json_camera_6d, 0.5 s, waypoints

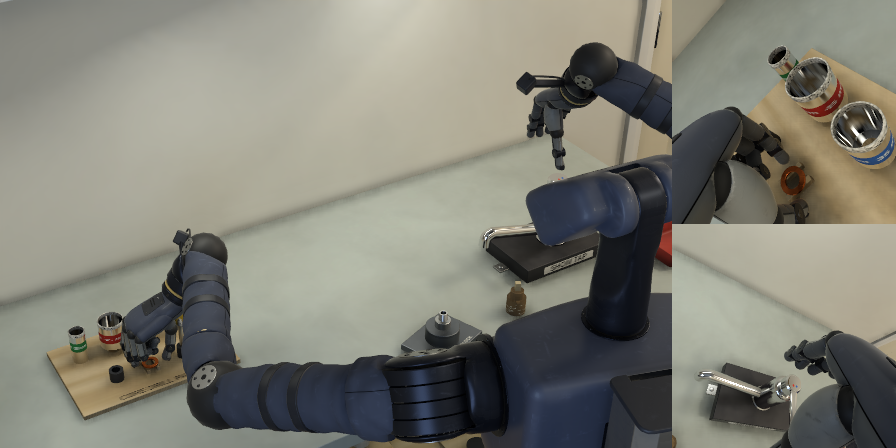R 360 -132 1915, 1 84 54, -23 -53 82, 96, tips 15 -12 123, 21 106 124, 4 106 125, -13 107 122, -28 104 102. L -313 224 1889, 1 84 54, 95 -18 26, 23, tips 16 -21 124, 16 -73 126, 6 -43 74, -10 -40 66, -22 -39 59. Camera 2101, -1 -84 -54
{"right": {"position": [0.360, -0.132, 1.915], "rotation": [-0.974, 0.129, -0.185, -0.225, -0.527, 0.820], "gripper": 0.096, "thumb": [0.015, -0.012, 0.123], "index": [0.021, 0.106, 0.124], "middle": [0.004, 0.106, 0.125], "ring": [-0.013, 0.107, 0.122], "little": [-0.028, 0.104, 0.102]}, "left": {"position": [-0.313, 0.224, 1.889], "rotation": [-0.312, -0.515, 0.799, 0.950, -0.176, 0.257], "gripper": 0.023, "thumb": [0.016, -0.021, 0.124], "index": [0.016, -0.073, 0.126], "middle": [0.006, -0.043, 0.074], "ring": [-0.010, -0.040, 0.066], "little": [-0.022, -0.039, 0.059]}}

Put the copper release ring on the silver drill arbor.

{"right": {"position": [0.360, -0.132, 1.915], "rotation": [-0.974, 0.130, -0.187, -0.228, -0.526, 0.819], "gripper": 0.096, "thumb": [0.015, -0.012, 0.123], "index": [0.021, 0.106, 0.124], "middle": [0.004, 0.106, 0.125], "ring": [-0.013, 0.107, 0.122], "little": [-0.028, 0.104, 0.102]}, "left": {"position": [-0.313, 0.229, 1.892], "rotation": [-0.311, -0.516, 0.798, 0.950, -0.176, 0.257], "gripper": 0.020, "thumb": [0.015, -0.023, 0.124], "index": [0.015, -0.069, 0.126], "middle": [0.006, -0.043, 0.074], "ring": [-0.010, -0.040, 0.066], "little": [-0.021, -0.039, 0.059]}}
